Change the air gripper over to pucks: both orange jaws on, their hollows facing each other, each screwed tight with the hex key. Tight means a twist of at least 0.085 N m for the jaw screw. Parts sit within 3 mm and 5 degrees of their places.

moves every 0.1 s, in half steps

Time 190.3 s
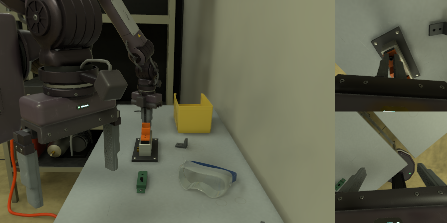C517 R472556336500600501439500421110e398464314 L482598507500600499586499449009e443467477

hold
hold
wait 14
L498498498502518498500
L498498498502550498500
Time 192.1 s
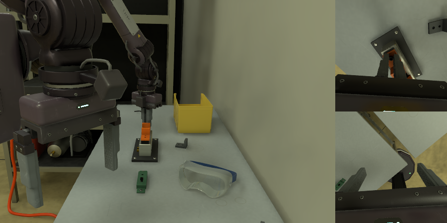C517 R471556336500600501439500421110e398464314 L483598507501600500583499444009e444467477

L498498498500572500500
L498498500500576500500
L498498500500576500500
L498498498500578500500
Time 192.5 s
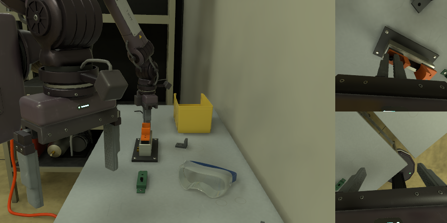C517 R472556336500600501439500421110e398464314 L483598507500600499540499408009e449465473

L498498498500578498500
L498498498500578498500
L496498498500578500500
L498498498500578500500
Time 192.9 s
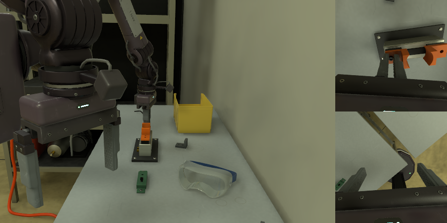C517 R471556336500600501439500421110e398464314 L483598506500600499481499402009e455465469

L498498498500576498500
L498498498500576498500
L496498498500578500500
L496500500500578500500
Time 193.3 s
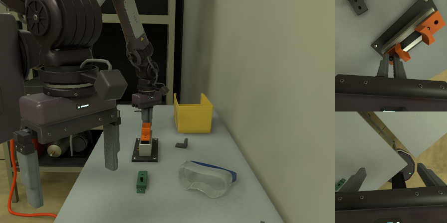C517 R472556336500600501439500421110e398464314 L483598506500600499424500435009e460465465

L496500500500578500500
L496498500500578500500
L498498500500576500500
L498498500500576498500
